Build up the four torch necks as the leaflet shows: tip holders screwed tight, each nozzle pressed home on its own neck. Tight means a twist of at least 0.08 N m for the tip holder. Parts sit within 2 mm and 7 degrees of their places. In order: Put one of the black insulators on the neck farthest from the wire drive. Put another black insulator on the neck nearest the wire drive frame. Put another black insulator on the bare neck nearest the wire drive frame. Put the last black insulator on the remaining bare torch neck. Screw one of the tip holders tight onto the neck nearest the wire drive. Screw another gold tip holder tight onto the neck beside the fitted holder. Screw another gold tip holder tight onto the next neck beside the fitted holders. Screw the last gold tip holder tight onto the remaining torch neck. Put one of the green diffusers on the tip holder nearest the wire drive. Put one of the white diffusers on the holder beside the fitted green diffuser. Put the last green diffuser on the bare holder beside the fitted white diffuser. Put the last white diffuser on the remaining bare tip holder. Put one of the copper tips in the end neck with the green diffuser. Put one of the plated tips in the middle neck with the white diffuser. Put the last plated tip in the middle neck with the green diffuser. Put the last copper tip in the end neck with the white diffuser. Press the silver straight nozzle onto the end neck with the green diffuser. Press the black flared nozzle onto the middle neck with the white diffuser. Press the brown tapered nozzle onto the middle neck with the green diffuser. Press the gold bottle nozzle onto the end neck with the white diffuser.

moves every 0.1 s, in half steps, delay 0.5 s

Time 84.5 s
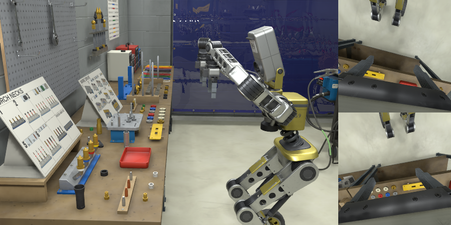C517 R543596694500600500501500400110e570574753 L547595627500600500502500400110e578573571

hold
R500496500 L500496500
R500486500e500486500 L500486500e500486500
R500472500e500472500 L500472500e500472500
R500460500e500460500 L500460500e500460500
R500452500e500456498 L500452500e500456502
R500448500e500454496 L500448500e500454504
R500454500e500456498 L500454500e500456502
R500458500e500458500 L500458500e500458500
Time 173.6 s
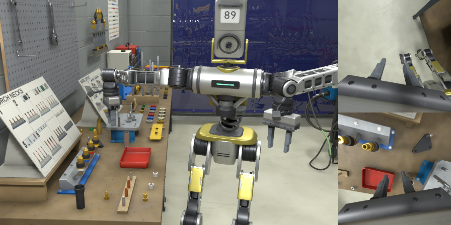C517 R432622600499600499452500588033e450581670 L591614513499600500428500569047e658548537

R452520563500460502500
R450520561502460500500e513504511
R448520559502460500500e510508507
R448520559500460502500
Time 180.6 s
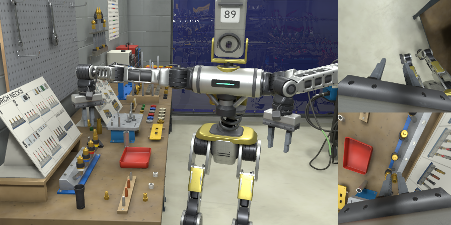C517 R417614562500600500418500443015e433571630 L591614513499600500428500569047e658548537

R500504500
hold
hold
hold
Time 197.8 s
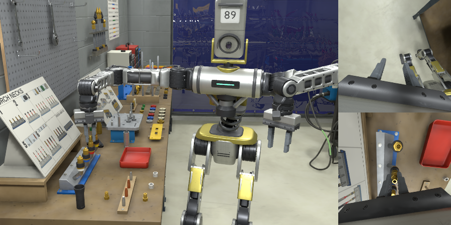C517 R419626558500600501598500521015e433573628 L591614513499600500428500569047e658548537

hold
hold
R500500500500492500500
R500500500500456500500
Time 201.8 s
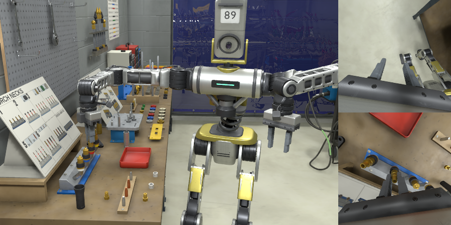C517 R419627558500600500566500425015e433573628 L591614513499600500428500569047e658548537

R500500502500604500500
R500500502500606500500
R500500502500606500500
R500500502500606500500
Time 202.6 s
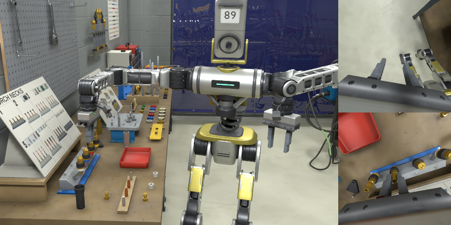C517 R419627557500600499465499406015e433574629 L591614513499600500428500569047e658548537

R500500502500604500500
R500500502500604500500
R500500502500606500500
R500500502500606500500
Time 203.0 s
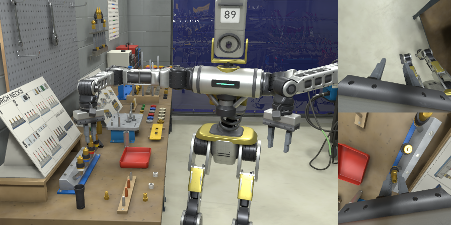C517 R419627557500600499414500449015e433574629 L591614513499600500428500569047e658547537

R500500502500604498500
R500500502500604498500
R500500502500606500500
R500500502500606500500
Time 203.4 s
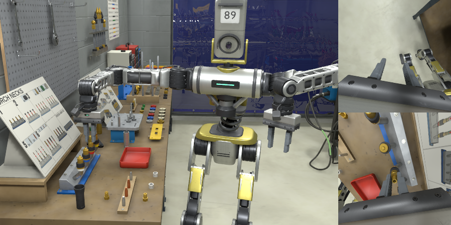C517 R419627557500600499403500523015e433573629 L591614513499600500428500569047e658548537

R500502502500606500500
R500502502500604500500
R500500502500604498500
R500500502500606498500e500494500 Le500500500
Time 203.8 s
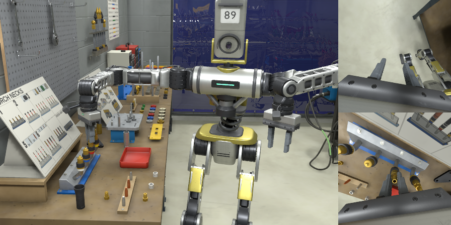C517 R419627558499600499455500589015e433574629 L591614513499600500428500569047e658548537

R500500502500606500500
R500500502500606500500
R500500502500598500500
R500500502500562500500
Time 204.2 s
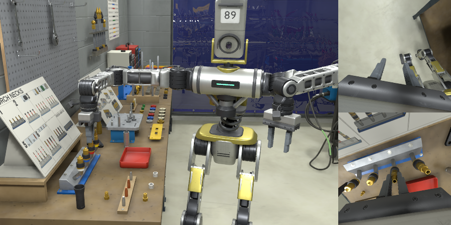C517 R419627558499600500530501596015e433574629 L591614513499600500428500569047e658548537

R500500502500526498500
hold
hold
R500500500500502500517
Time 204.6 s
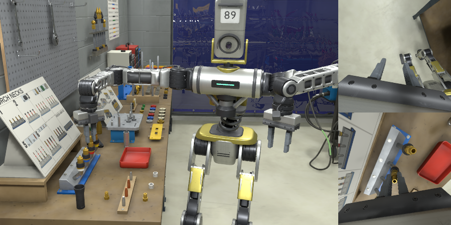C517 R419627558499600500587501550016e433573629 L591614513499600500428500569047e658548537

hold
hold
hold
R500496500
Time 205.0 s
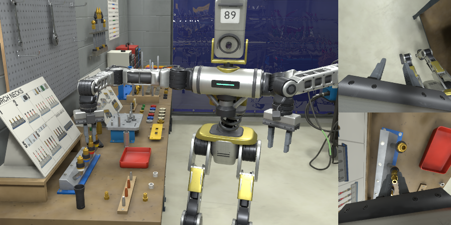C517 R419627558500600500591500541016e433573629 L591614513499600500428500569047e658548537

R500480500500498500500
R502462496500490500500
R510456477500468500500
R519462457500448500500
R526488440500438500500
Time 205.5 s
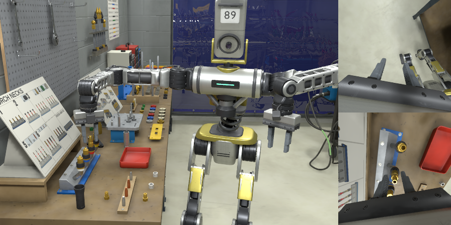C517 R419627558500600500592500540033e433573629 L591614513499600500428500569047e658548537

R531512430500436500500e502492436
R533526426500436500500e504492430
R531526426500436502500
R533526428500436502500
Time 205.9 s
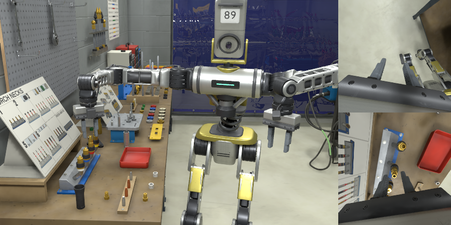C517 R420619555500600500584500554033e433572624 L591614513499600500428500569047e658548537

R533526428500436500500
R531526428498438500500
R531526428498438500500
R531524428498436500500
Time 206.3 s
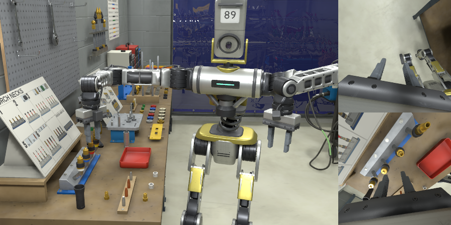C517 R426621542500600500555500583033e433571614 L591614513499600500428500569047e658548537

R531524428500436500500
R531526428500436502500
R528532432498436502500
R524546443498436500500
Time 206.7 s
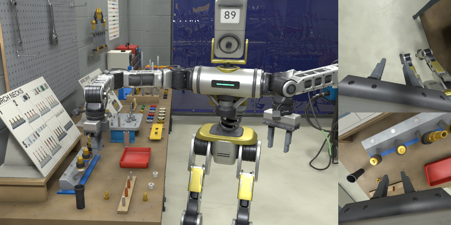C517 R433627525500600500506500600033e438573595 L591614513499600500428500569047e658548537

R519558455500438500500
R512558473500446500500
R505550488498460502500
R500530498498478502500
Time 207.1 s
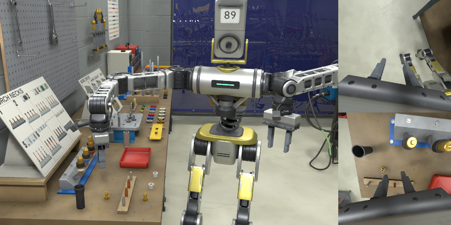C517 R440633509500600500459500591033e446575580 L591614513499600500428500569047e658548537

R502514500500492500500
hold
R500502500
hold
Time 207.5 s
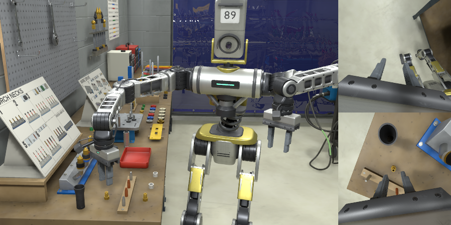C517 R444644501500600500426500567033e452581572 L591614513499600500428500569047e658548537

hold
R500512500
R498526500500498500500
R498536500
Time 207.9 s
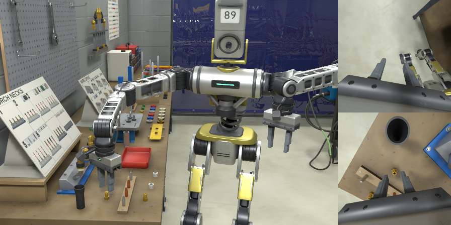C517 R444647501500600500422500562033e452582572 L591614513499600500428500569047e658548537

R500536498500498500500
R502528498
R500518500
hold
hold
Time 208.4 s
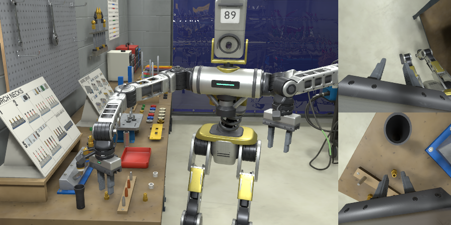C517 R443652501500600500421500562033e453584572 L591614513499600500428500569047e658548537

R500500500500500500466
hold
hold
hold
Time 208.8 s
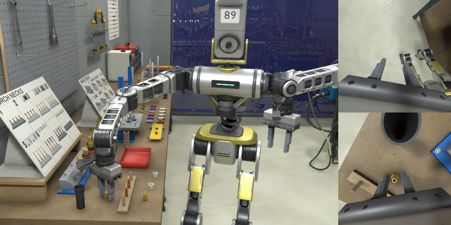C517 R444656501500600500421500561033e454586571 L591614513499600500428500569047e658548537

R500498500
R500490500500496500500
R500476502500490500500
R498460504500480500500
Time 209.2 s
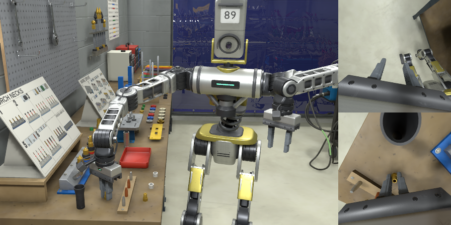C517 R444656501500600500421500561015e454586571 L591614513499600500428500569047e658548537

R494448508500474500500
R491446511500470500500
R489452517500472500500
R491468515500480500500
R493480510500488500500
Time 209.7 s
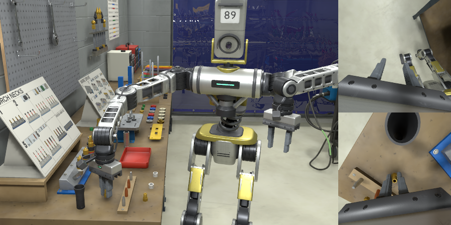C517 R443652502500600500416500555015e453584572 L591614513499600500428500569047e658548537

R498492504500494500500
hold
hold
R500500500
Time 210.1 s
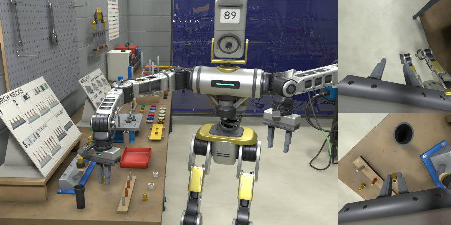C517 R441642504500600499407500538015e449579576 L591614513499600500428500569047e658548537

R500496502
R498482504500494500500
R493464510500488500500
R485456523500478500500
R476458537500468500500
R471466544500464498500
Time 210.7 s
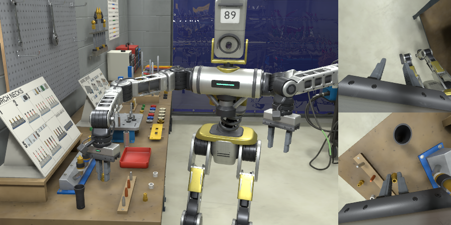C517 R441641505500600499406500535015e448579577 L591614513499600500428500569047e658548537

R471472548502462498500
R469472550502462500500
R469472550500462500500e477482549 Le500500500
R467472550500462500500
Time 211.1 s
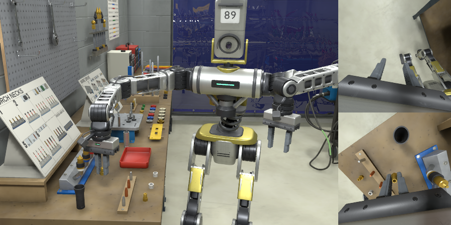C517 R439633508499600499403500524015e444575582 L591614513499600500428500569047e658548537

R467472550500462500500
R467474550502462500500
R467474550502462500500
R467472550500462500500
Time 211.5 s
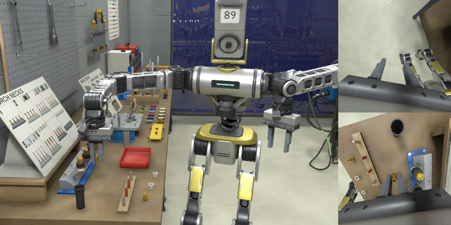C517 R432627519500600499400500496015e439572592 L591614513499600500428500569047e658548537

R467478548500462500500
R474500538500466500500
R482520525500474500500
R491522513502484500500
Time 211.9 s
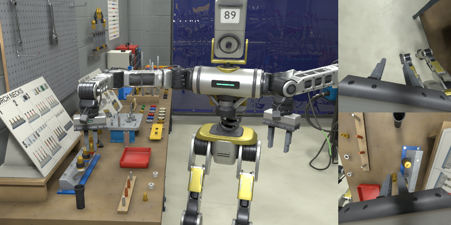C517 R425621529500600500405500468015e436570602 L591614513499600500428500569047e658548537

R498514504
hold
R500504498
R500502500
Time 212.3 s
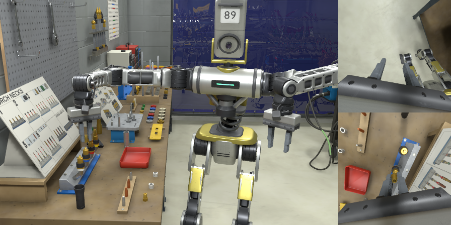C517 R419619538500600499417500444015e434571609 L591614513499600500428500569047e658548537

hold
hold
R500504500
R498510498
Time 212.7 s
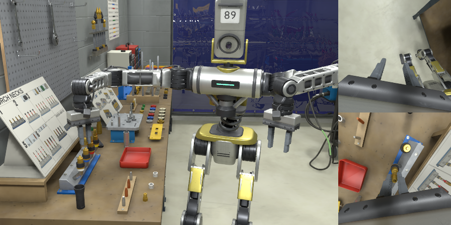C517 R418622539500600500420500440015e434571609 L591614513499600500428500569047e658548537

R498514498
R500514500
R500512500
R500512500498508500500
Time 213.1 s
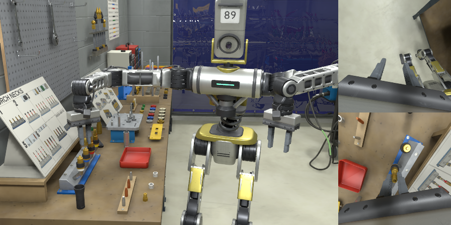C517 R418622539500600500420500441015e434571609 L591614513499600500428500569047e658548537

R500508500498544500500
R500504500500584500500
R500504500500606500500
R500504500500610500500
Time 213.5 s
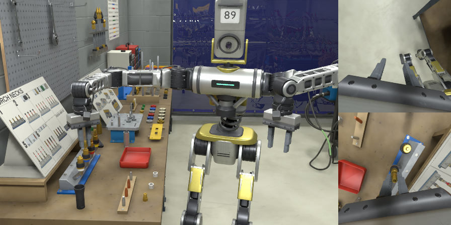C517 R418625539500600500420500441015e434572609 L591614513499600500428500569047e658548537

R500504500500610500500e502496502
R500502500500610500500
R500502500500612498500
R500502500500610498500
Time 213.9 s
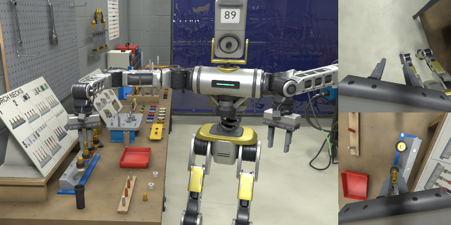C517 R418626539500600499403500477015e434573610 L591614513499600500428500569047e658548537

R500502500500608500500
R500502500500610500500
R500502498500610500500
R500502498500610500500e502494500
